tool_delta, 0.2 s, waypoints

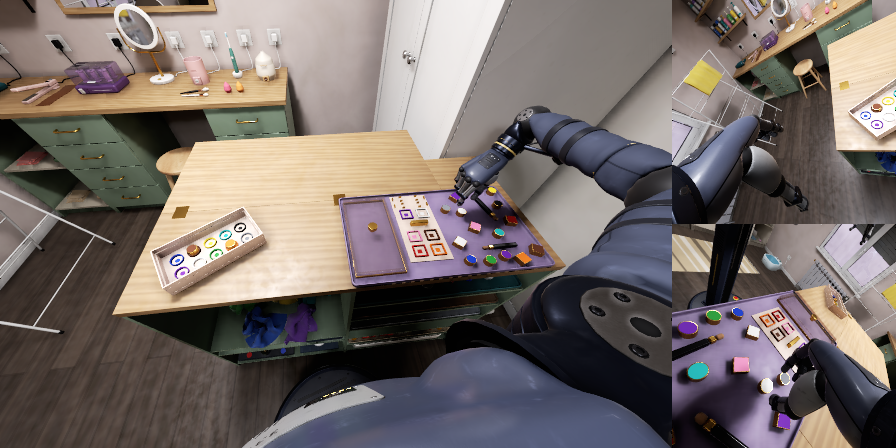R 378 470 465, 0 100 0, -89 0 -46, 23, tips 15 20 125, 15 73 125, 7 43 74, -10 41 66, -21 39 60. L -514 226 73, 0 100 0, 60 0 -80, 96, tips 15 12 123, 21 -106 124, 4 -106 125, -13 -107 122, -28 -104 102. Camera 536, 0 78 62, 100 0 0

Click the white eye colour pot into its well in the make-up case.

R499501500500500500501t500500500i500500500m500500500r500500500l500500500 L500500500
